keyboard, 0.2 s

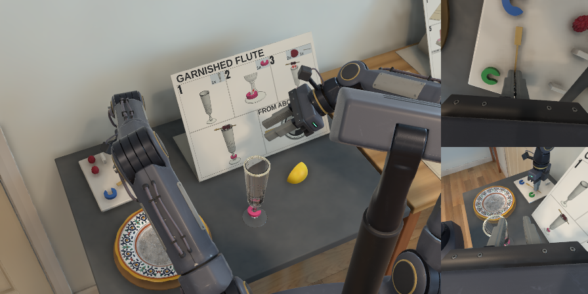R 95 887 899, -82 57 -6, -7 0 100, 31. L -244 1123 999, 0 100 0, -70 0 72, 2. Base. Camera 1150, -1 72 69, 100 2 0

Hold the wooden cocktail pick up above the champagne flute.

L> d5 r18 s2 q3 z2
